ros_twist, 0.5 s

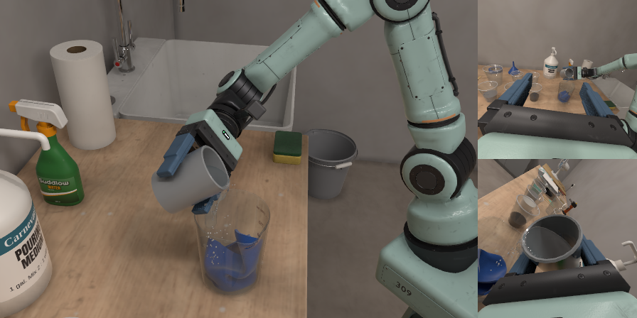R 393 -327 203, 83 50 -24, 44 -35 83, 75. L 230 76 378, 54 -84 -7, -84 -54 1, 94. Camera 666 134 643, -51 -63 -59, -79 61 3

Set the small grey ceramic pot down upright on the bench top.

right_twist: {linear: {x: -0.001, y: 0.001, z: 0.002}, angular: {x: -0.06, y: -0.07, z: 0.00}}
right_gripper: {position: 0.064}
left_twist: {linear: {x: 0.000, y: 0.000, z: 0.000}, angular: {x: 0.00, y: 0.00, z: 0.00}}
left_gripper: {position: 0.094}
